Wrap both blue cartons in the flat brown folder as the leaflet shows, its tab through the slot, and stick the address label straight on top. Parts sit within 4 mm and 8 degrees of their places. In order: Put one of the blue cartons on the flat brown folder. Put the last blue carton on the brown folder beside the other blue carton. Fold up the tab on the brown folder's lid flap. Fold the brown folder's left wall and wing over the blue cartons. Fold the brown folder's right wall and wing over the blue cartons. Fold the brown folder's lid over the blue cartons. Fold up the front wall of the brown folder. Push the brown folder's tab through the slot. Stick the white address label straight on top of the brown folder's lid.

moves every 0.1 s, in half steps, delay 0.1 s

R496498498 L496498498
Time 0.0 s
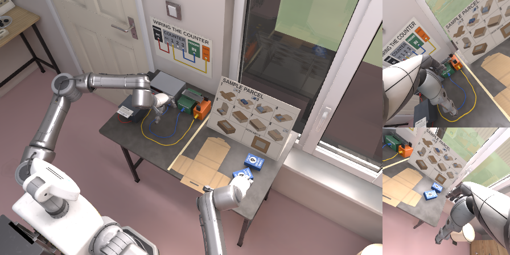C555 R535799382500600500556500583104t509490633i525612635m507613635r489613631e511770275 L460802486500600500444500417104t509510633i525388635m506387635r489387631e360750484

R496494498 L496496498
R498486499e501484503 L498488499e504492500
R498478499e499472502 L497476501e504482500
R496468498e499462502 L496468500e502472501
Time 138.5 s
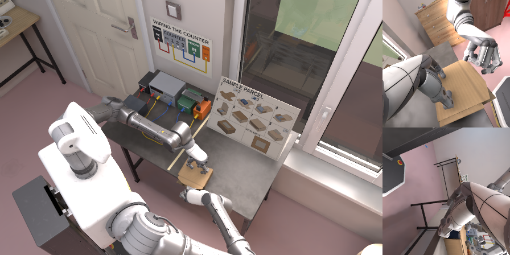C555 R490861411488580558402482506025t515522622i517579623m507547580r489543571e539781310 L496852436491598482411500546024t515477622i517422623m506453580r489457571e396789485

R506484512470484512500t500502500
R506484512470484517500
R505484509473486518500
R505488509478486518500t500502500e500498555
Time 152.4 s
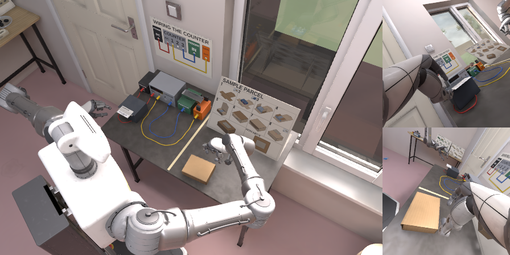C555 R513836446478598497428486568024t515523623i517579623m507547580r489544571e547759351 L378839520571562534445579473015t515471634i517427635m507453580r489457572e309751466

L541524517t500496499i500504499
L532510513t500502501i500498501m500500501
L521500508r500500501
L515498505
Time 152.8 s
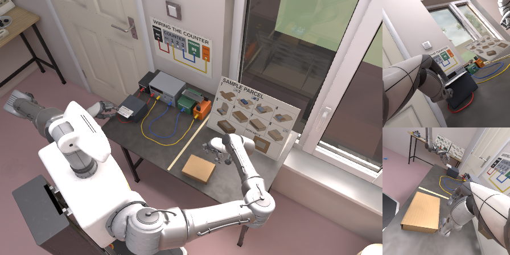C555 R513836446478598497428486568024t515523623i517579623m507547580r489544571e547759351 L385843523571562534445579473014t515470634i517427636m507453580r489457571e311756467

L513498504t500501500
L508498502
hold
hold
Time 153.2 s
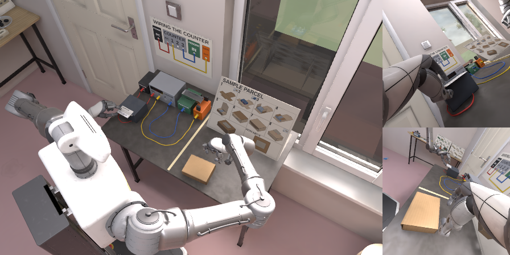C555 R513836446478598497428486568024t515523623i517579623m507547580r489544571e547759351 L387843524571562534445579473015t515471634i517427636m507453580r489457572e312757468

hold
hold
L501496498
L502496496
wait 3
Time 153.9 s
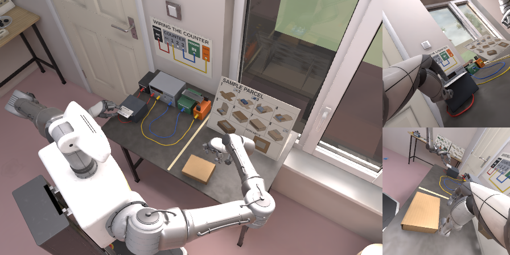C555 R513836446478598497428486568024t515523623i517579623m507547580r489544571e547759351 L387843524571562534445579473015t515471634i517427636m507453580r489457572e312757468

Lt501497500i500504500
Lt501495500i500506500
hold
Lt500496500i500506499
Lt500497500i500506500
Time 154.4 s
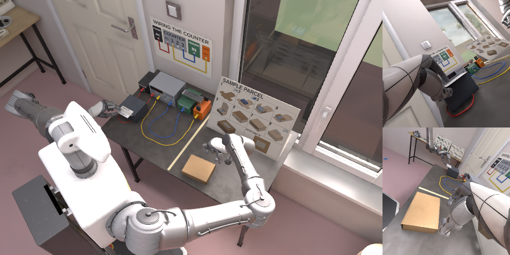C555 R513836446478598497428486568024t515523623i517579623m507547580r489544571e547759351 L387843524571562534445579473007t516466634i517433636m507453580r489457572e312757468

Lt500497500i500505500
Lt501497500i501505500
Lt501496500i501506500
Li501505500
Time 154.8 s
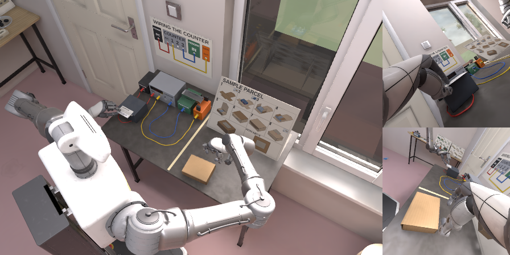C555 R513836446478598497428486568024t515523623i517579623m507547580r489544571e547759351 L387843524571562534445579473000t516463634i518440636m507453581r489457572e312757468

Lt500496501i500504500
Lt501496500i500500499
Lt500494498i501510497m500500499r500500499
Lt502479491i505525489m500500497r500500497
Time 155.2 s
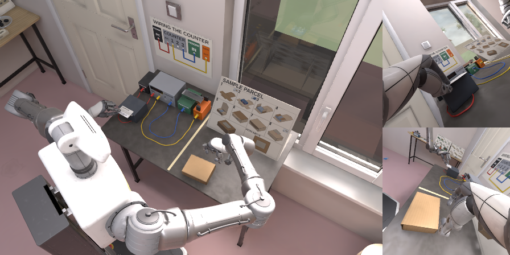C555 R513836446478598497428486568024t515523623i517579623m507547580r489544571e547759351 L387843524571562535445579473000t517460635i518443636m507453580r489457572e312757468

Lt504466482i508536478m500500496
L499502497t505464480i509539475r500500497
Lt504465481i509541474m500500497r500500497
L500500496t503467482m500500497r500500497
